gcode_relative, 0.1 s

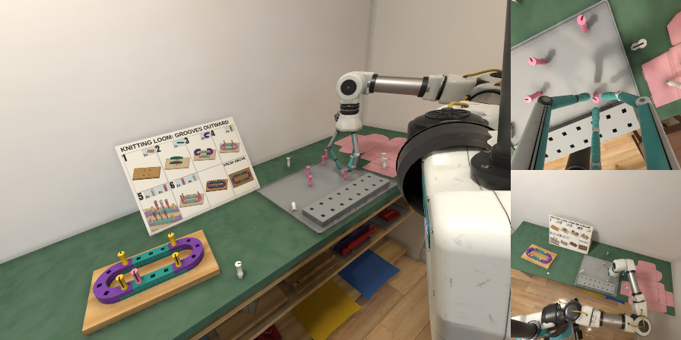R 290 -543 860, 0 0 -100, -99 -16 1, 27, tips 0 -20 199, 17 10 199, -17 10 199. Base. Camera 159 288 1271, 48 -76 -44, -87 -49 -11

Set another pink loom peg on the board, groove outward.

G91 G1 X0.1 Y0.0 Z-2.6 A0.0 B0.0 C0.0 S15.8
M100 (thumb) 0.0 5.0 0.0
M100 (index) -4.6 -2.5 0.0
M100 (middle) 4.5 -2.5 0.0
